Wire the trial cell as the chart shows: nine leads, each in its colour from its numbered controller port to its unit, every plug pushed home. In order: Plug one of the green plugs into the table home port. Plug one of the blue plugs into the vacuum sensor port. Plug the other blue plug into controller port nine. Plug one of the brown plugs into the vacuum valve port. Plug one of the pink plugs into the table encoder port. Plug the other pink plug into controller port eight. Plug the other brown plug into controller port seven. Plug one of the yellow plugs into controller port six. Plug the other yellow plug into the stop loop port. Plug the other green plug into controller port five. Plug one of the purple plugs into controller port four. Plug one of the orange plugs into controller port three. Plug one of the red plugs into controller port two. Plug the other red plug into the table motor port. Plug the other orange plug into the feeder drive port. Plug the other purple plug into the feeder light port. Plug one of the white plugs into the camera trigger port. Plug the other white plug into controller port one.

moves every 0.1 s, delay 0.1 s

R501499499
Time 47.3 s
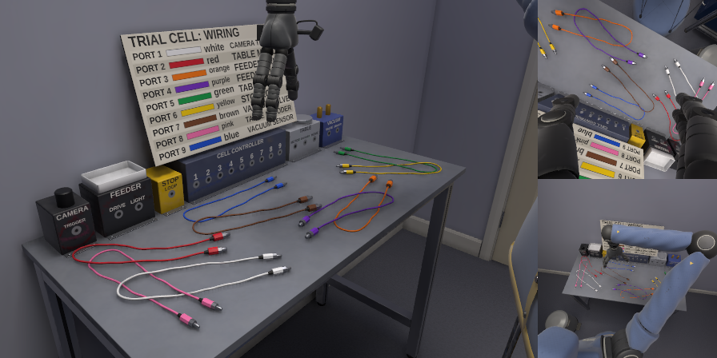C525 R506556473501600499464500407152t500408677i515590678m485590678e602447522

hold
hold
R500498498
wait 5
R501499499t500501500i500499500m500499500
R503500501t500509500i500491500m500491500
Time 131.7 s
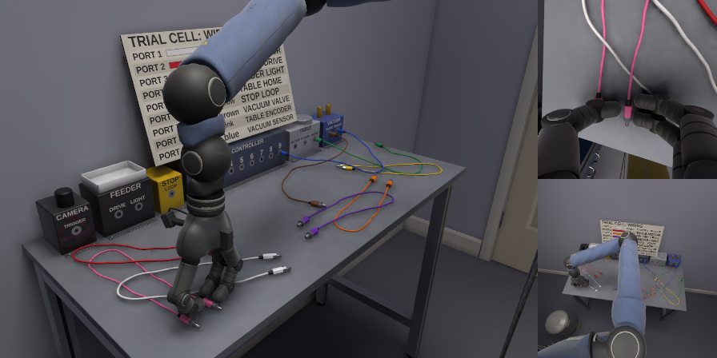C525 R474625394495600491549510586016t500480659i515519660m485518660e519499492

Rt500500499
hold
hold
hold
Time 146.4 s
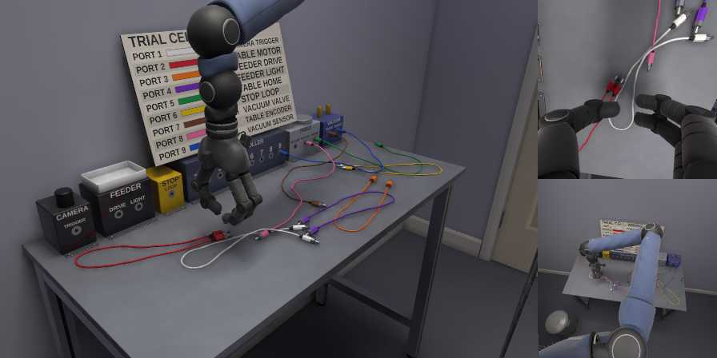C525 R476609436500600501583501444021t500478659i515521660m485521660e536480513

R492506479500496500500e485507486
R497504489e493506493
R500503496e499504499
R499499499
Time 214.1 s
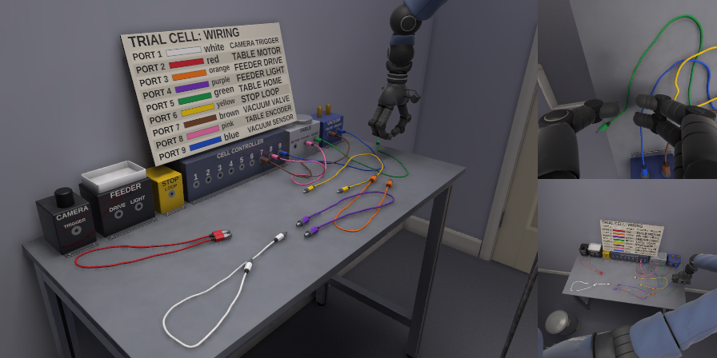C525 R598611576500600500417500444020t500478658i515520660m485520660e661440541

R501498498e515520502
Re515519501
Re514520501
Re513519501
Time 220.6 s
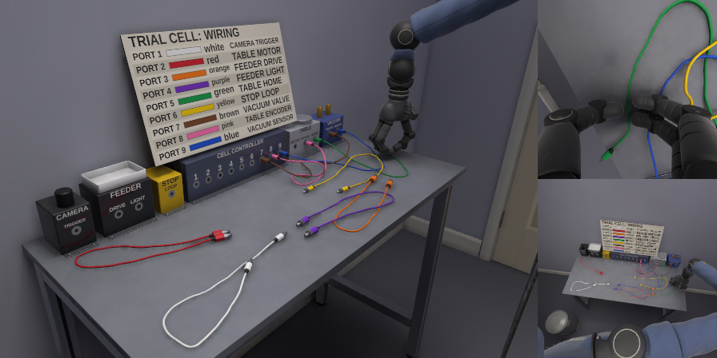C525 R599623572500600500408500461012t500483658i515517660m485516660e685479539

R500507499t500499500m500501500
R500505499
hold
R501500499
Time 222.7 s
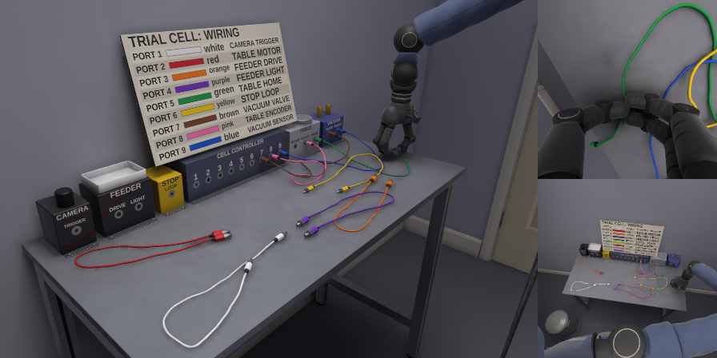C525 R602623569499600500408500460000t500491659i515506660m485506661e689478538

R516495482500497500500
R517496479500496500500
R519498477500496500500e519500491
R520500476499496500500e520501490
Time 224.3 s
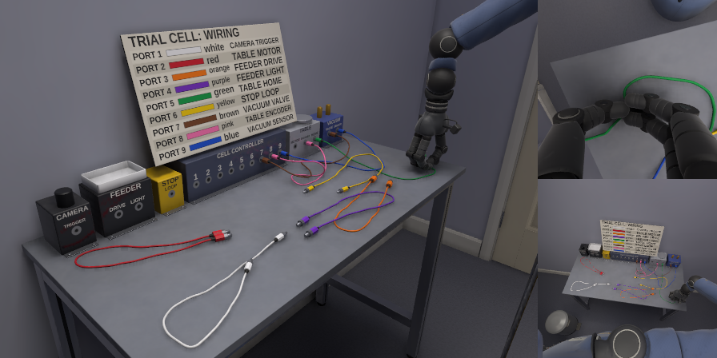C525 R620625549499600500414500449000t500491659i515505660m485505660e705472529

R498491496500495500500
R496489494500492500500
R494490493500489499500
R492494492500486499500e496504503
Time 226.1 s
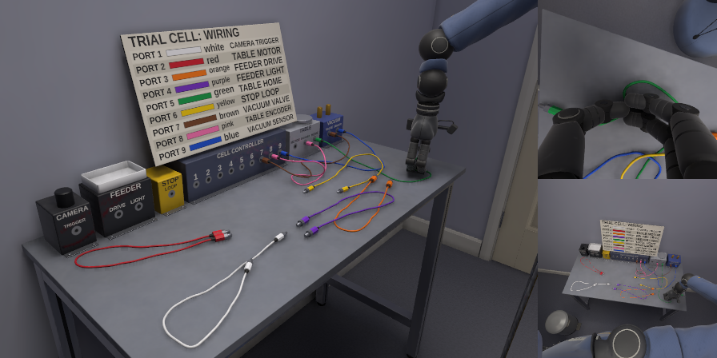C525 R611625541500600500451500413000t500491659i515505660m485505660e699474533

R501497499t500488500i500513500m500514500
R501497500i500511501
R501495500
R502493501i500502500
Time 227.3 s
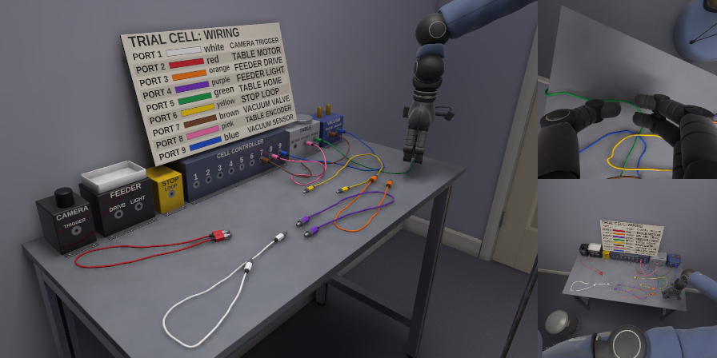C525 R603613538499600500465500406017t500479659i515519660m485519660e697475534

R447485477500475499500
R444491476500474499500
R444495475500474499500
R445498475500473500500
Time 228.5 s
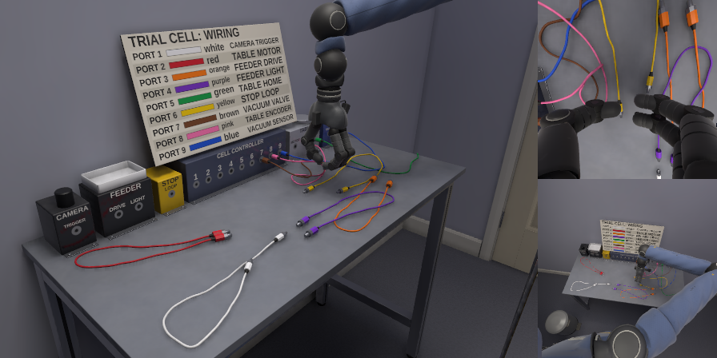C525 R533609508500600500569500428017t500479659i515519660m485519660e624492549

R482507490500495500500
R492505495
R497502498
hold
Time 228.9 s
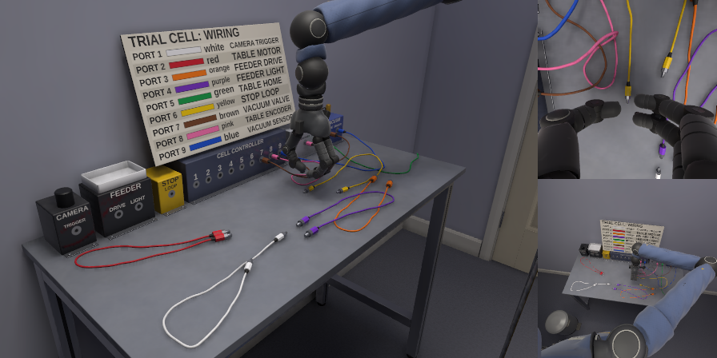C525 R526613505500600500574500433017t500479659i515519660m485519660e618494549

hold
hold
hold
hold
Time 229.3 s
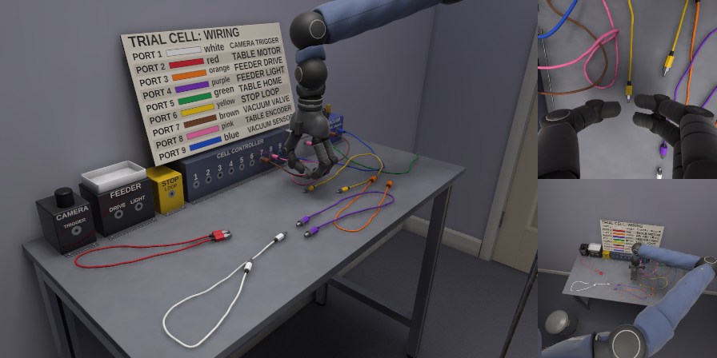C525 R525613505500600500574500433017t500479659i515519660m485519660e618494549

hold
hold
hold
hold
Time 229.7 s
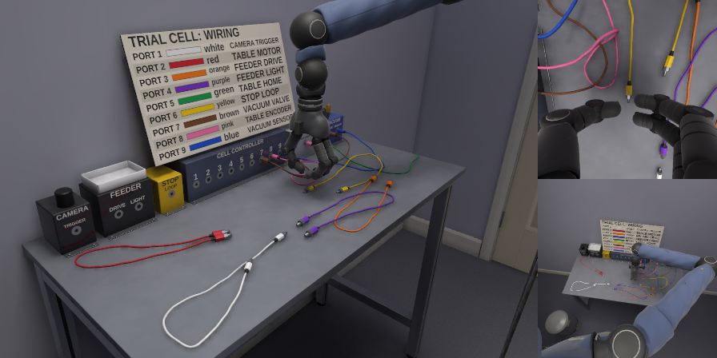C525 R525613505500600500574500433017t500479659i515519660m485519660e618494549

hold
hold
hold
hold
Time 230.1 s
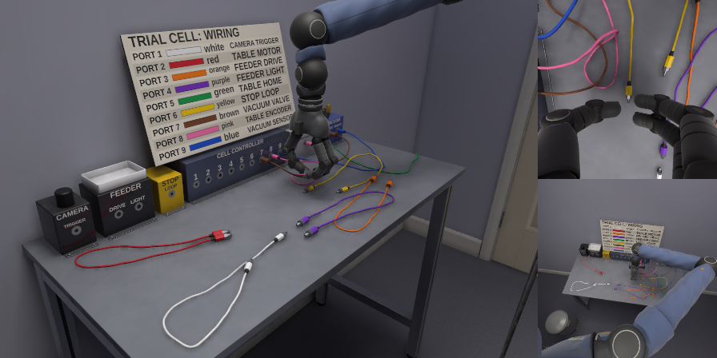C525 R525613505500600500574500433017t500479659i515519660m485519660e618494549

hold
hold
hold
hold
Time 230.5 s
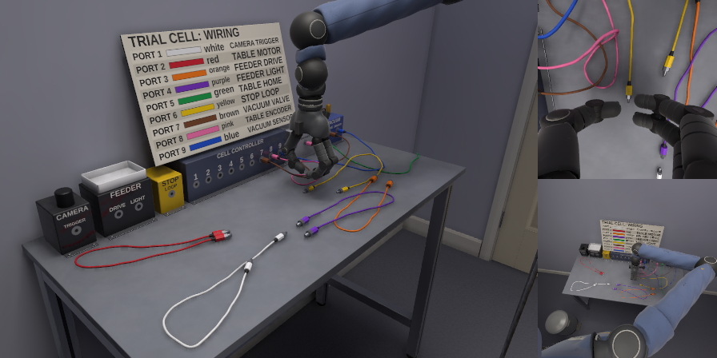C525 R525613505500600500574500433017t500479659i515519660m485519660e618494549

hold
hold
hold
hold
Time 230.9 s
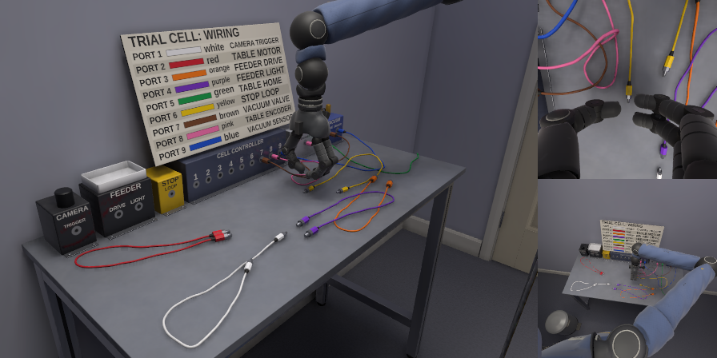C525 R525613505500600500574500433017t500479659i515519660m485519660e618494549

hold
hold
hold
hold
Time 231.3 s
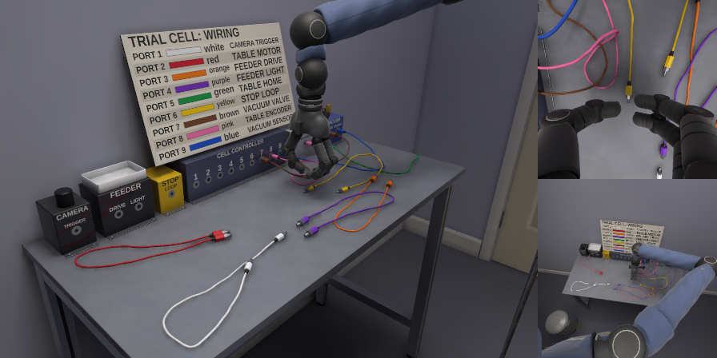C525 R525613505500600500574500433017t500479659i515519660m485519660e618494549

hold
hold
hold
hold
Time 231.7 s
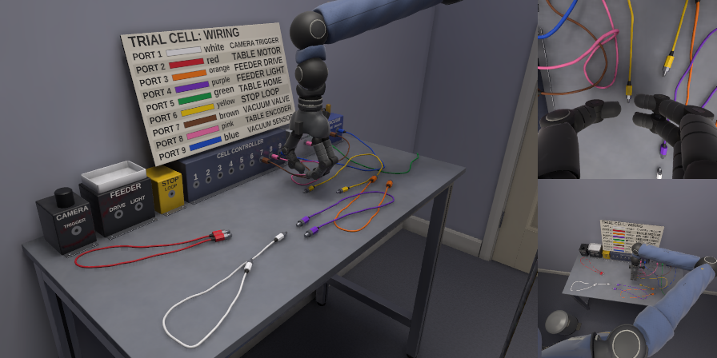C525 R525613505500600500574500433017t500479659i515519660m485519660e618494549

hold
R505507503500499500500t500501500m500499500
R510516507
R511519506500499500500
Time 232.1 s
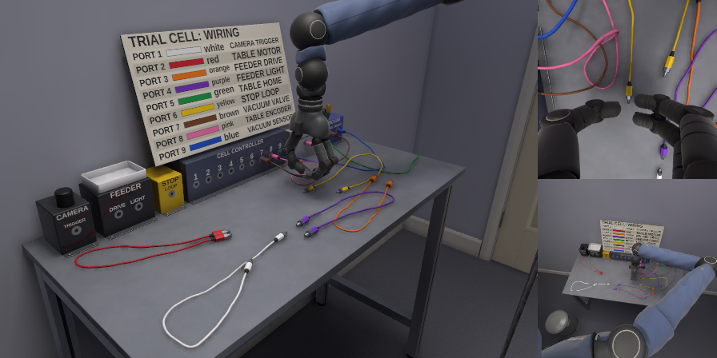C525 R527615507500600500575500434017t500480659i515519660m485519660e620495549

R507518504
R503515502
R502512499
R501507498
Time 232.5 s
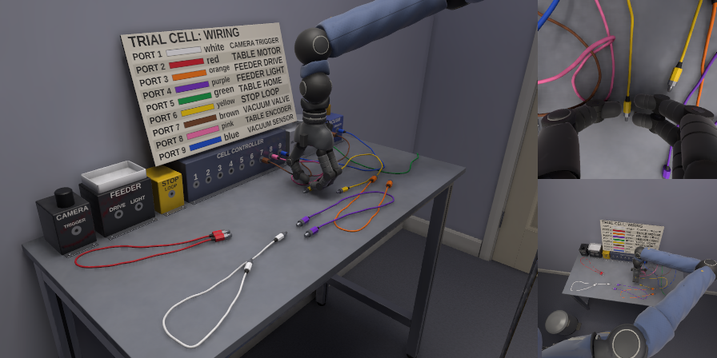C525 R529623508500600500575500434016t500480659i515519660m485518660e620498548

R501503499
R501501499
hold
R500499499
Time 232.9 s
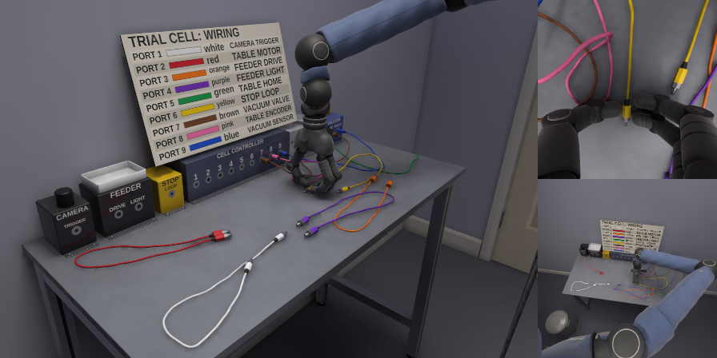C525 R529626508500600500575500434016t500480659i515519660m485518660e620498548

hold
R500499499500499500500
hold
R501498499
Rt500504500i500496500m500496500
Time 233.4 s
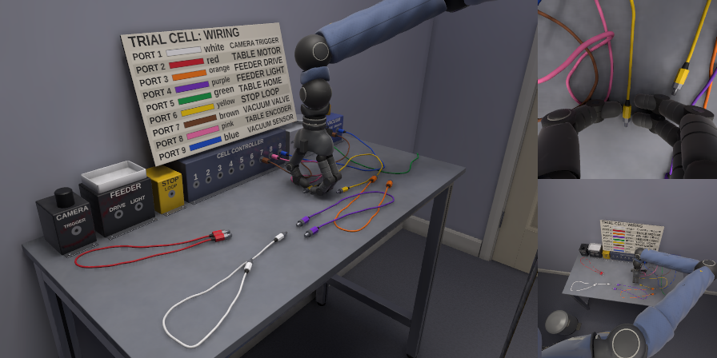C525 R529626508500600500576500435016t500480659i515519660m485518660e620498548

Rt500505500i500495500m500495500
R501498500i500495500m500495500
Rt500504500i500495500m500495500
Rt500504500i500495500m500495500
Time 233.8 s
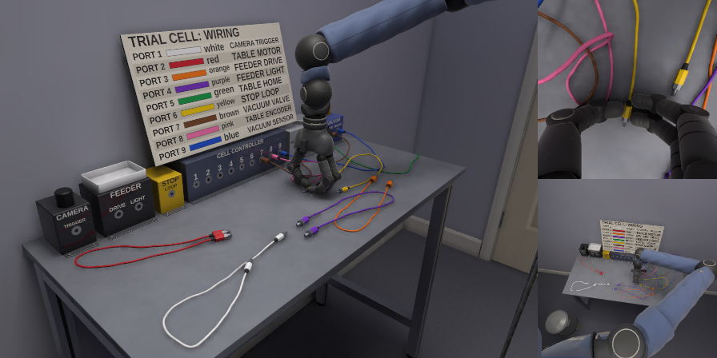C525 R529625509500600500576500435006t500485659i515514660m485513660e621498548

Rt500499500i500495500m500500499
Rt500503497i500497498m500496498
Rt500504497i500497498
hold
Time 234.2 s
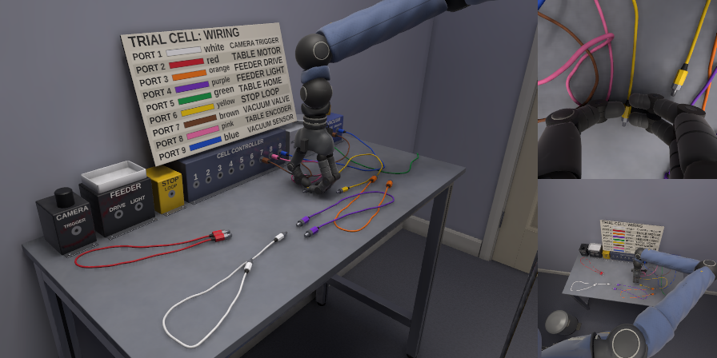C525 R529625509500600500576500435004t500485658i515511660m485512660e621498548

hold
Rt500504498i500497498
R500497498t500505498m500495498
R500496498
R500494499e501495501
R500491500501502501500t500506497i500496498
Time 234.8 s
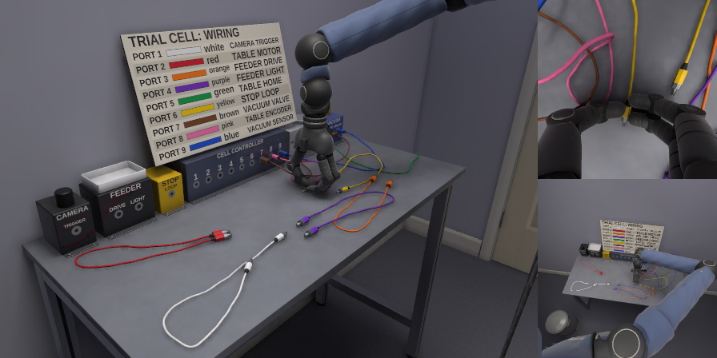C525 R529625509500600500576500435004t500485659i515511660m485512660e621497548

R497485500501506501500
R493480501501512501500t500507496i500495498m500493497
R487477503503522502500
R483477505504530503500t500508495i500494497
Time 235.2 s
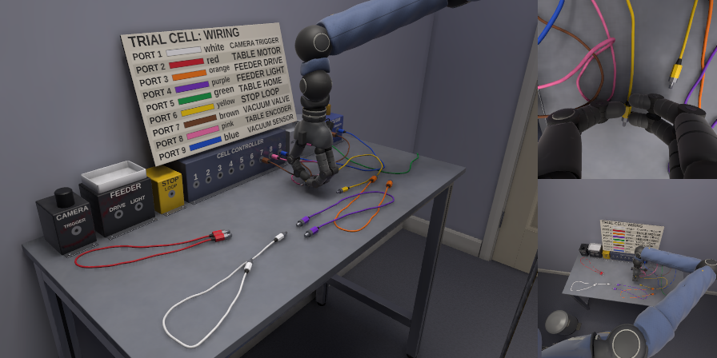C525 R527618510498600502566502425004t500486659i515511660m485512660e620495549

R478480506505536503500
R476486507506541502500t500509495i500493497m500492496e472501497
R474492507507543501500e462502495
R474496507507543500500t500510494i500493496m500491495e458503493
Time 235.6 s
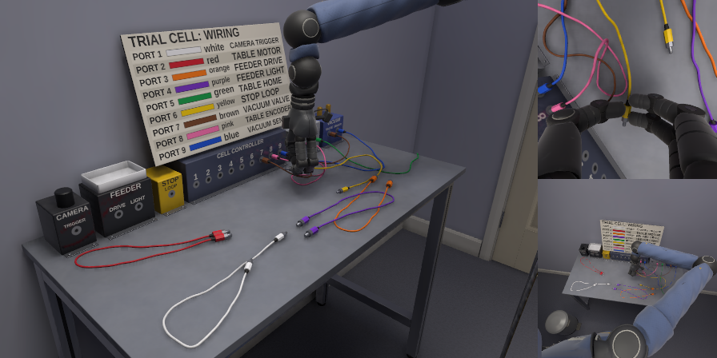C525 R517611513498599510514511402003t500486659i515511660m485512660e609495547

R475498506507542499500e453504490
R478500503507540498500t500511493i500492495m500490495e450492489
R481502501506536498500e451485488
R484503500505528498500e457483488
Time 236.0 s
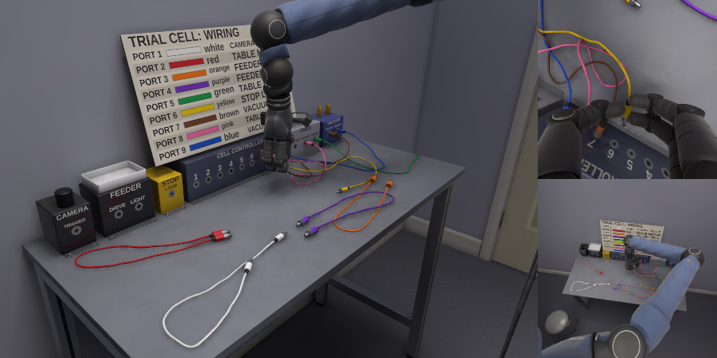C525 R507612516509598517454520413003t500486659i515511660m485512660e588492543

R487506502503519498500t500513492i500491494m500489494e468487490
R488506505502511499500e474488491
R489505507501505500500e481491493
R489501508t500514492i500489494m500488494e487494495
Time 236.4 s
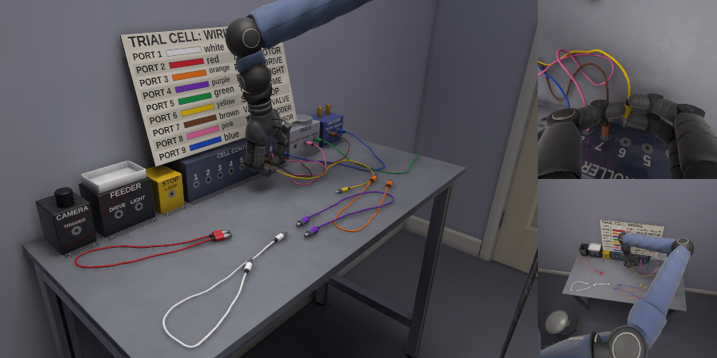C525 R501615518516597518434524429003t500486659i515511660m485512661e577486539

R493500506e492495497
R496498503t500515491i500489493m500487493e494492498
R498498501e494494498
R498498500t500516490i500487493m500485492e495495498
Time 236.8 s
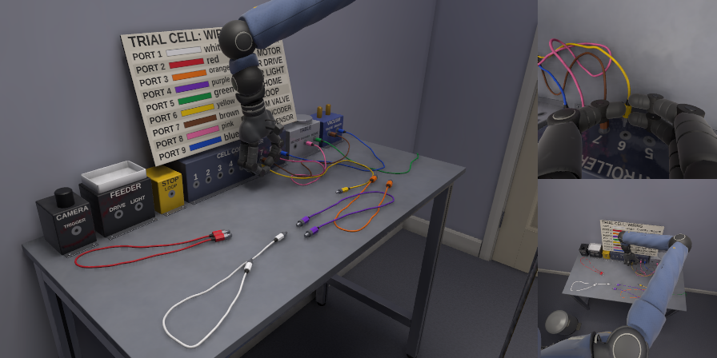C525 R498616521516597518434524429003t500486659i515511661m485512661e574482538

R499498500e495496498
hold
Rt500517488i500486491m500484491
hold
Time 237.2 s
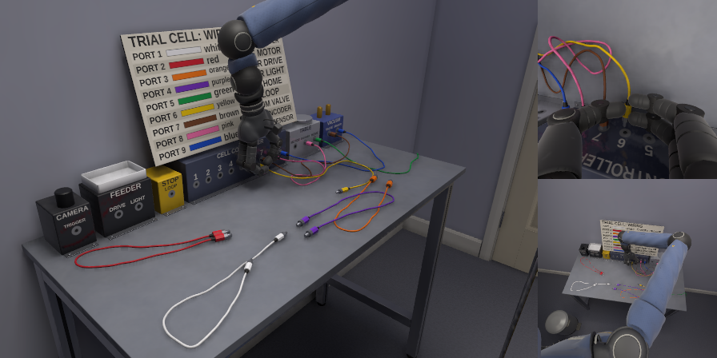C525 R497616521516597518434524429003t500486659i515511661m485512661e573481537

hold
R500498500500497500500e496498499
R498499502499493499500e493491497
R498498503499493499500
R497498503
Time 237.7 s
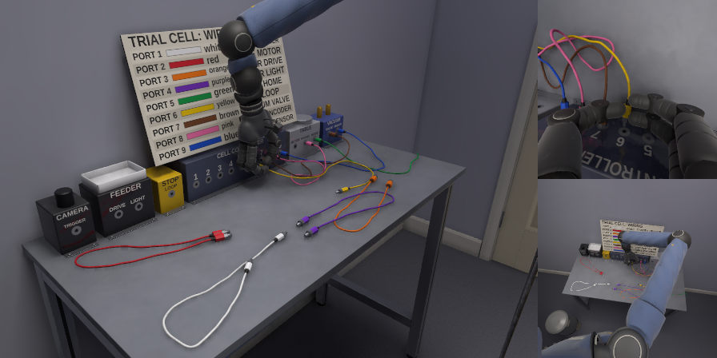C525 R496616523516597518440524424003t500486659i515511661m485512661e571478537

R497499503
R496498502e494497497
R496498502
R496497502
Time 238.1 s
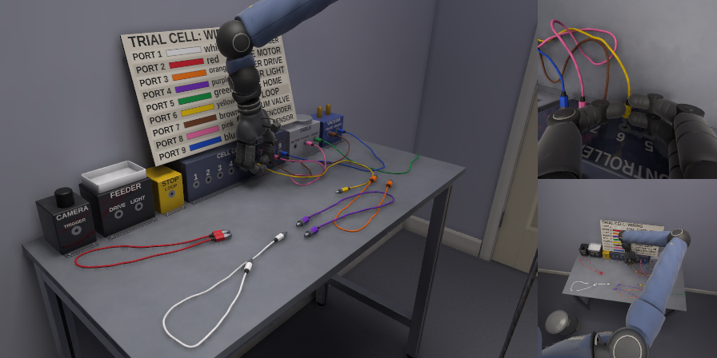C525 R494616524516597518440524424003t500486659i515511661m485512661e570477536

R497497503
R496497504500500500500
R495498504
R494498505
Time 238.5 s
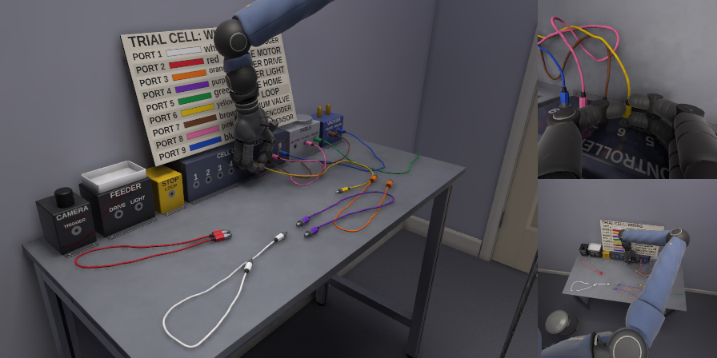C525 R494616525516597518440524423003t500486659i515511661m485512661e569477536

R493498505
R494498505
R493498506
R500499499500500500500
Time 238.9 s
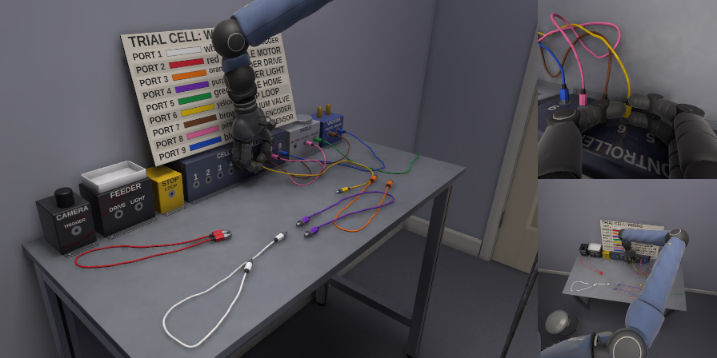C525 R493616526517597518441524423003t500486659i515511661m485512661e568477535

R501498499
hold
R500498499
hold
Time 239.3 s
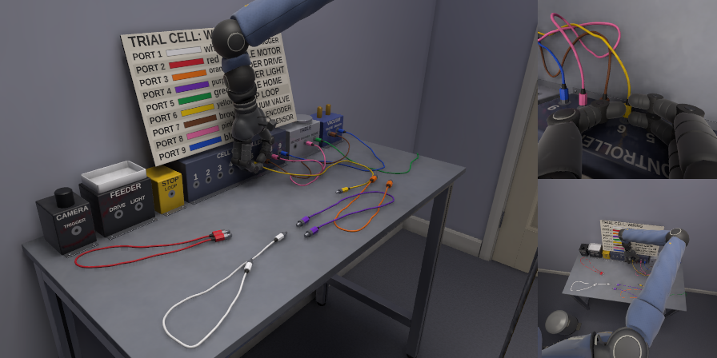C525 R493616526516597518441524423003t500486659i515511661m485512661e568477535

hold
R501498499
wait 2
Rt500516489i500487492m500485491
R501497498t500507494i500496495m500494495
Rt500497499i500505498m500503498
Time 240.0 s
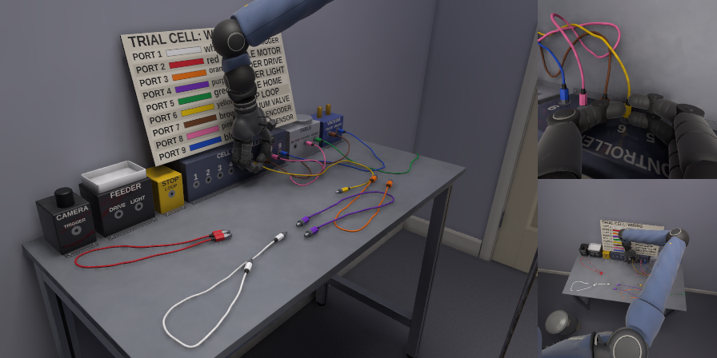C525 R493616526516597518441524423003t500486659i515511661m485512661e569477536

Rt500493500i500508499m500507499
R501497498t500492501i500509501m500507500
R501497498t500495500i500505501
R501493496m500502501
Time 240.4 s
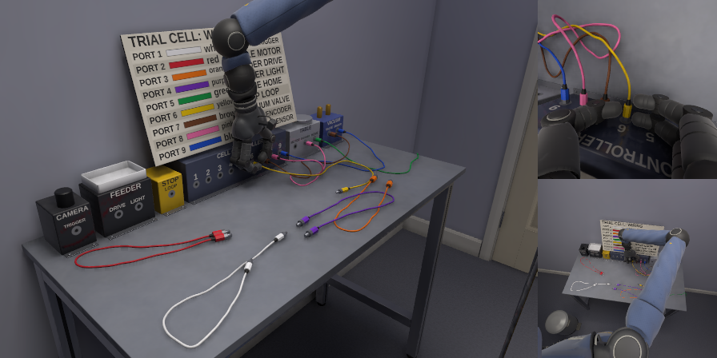C525 R493615526516597518441524423018t500479659i515519660m485519660e569477536

R502490495
R506490493m500499500
R511492490500499501500
R518490485500495501500
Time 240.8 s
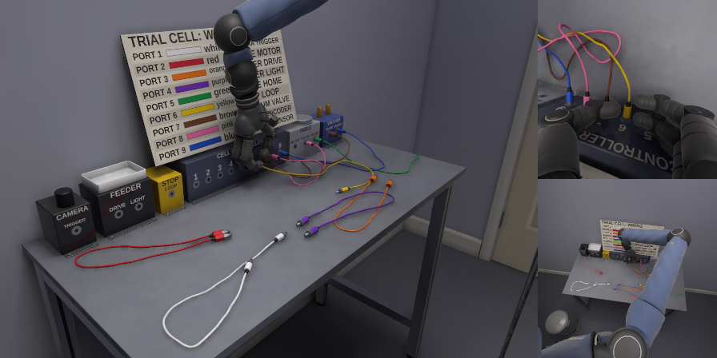C525 R495612523516597518441524423018t500479658i515519660m485519660e572475537

R524488483499489501500e523492510
R527489487497482502500e531492512
R529491492496475502500e541495515
R532494494495469501500e548498516
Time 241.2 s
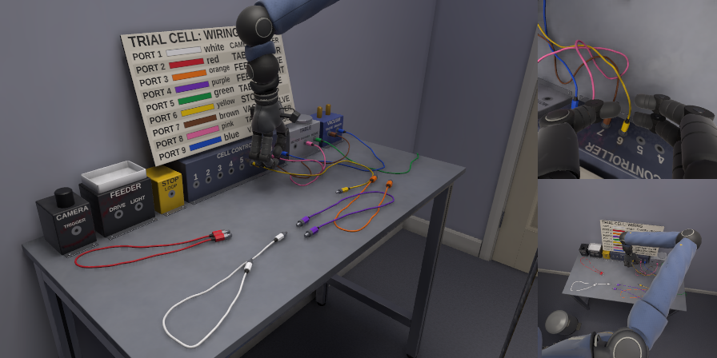C525 R507608518508598518463520409018t500479658i515519660m485519660e586472542

R536497493494464501500e552499515
R542500488493462501500e559503514
R547499483493463500500e561504512
R550501481493464499500e560510509
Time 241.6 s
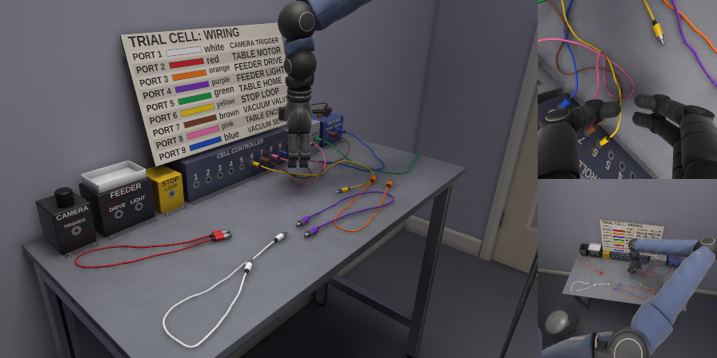C525 R524608513499599510518510402018t500479658i515519660m485519660e610471548

R548502481493466498500e555517506
R543506483494472498500
R536508486496479498500
R526509489498487498500
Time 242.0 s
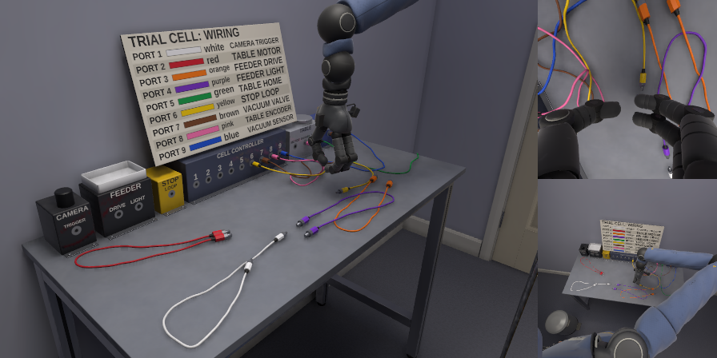C525 R543610506498600502558503418018t500479658i515519660m485519660e630477550

R517509492499493498500
R509506495
R504502498
hold
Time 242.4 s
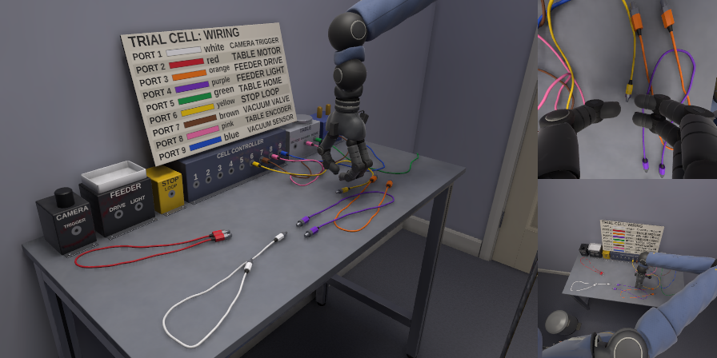C525 R548613504500600501563501422018t500479658i515519660m485519660e632478550

hold
hold
R507507502500505500500t500501500i500499500
R513516505499509500500
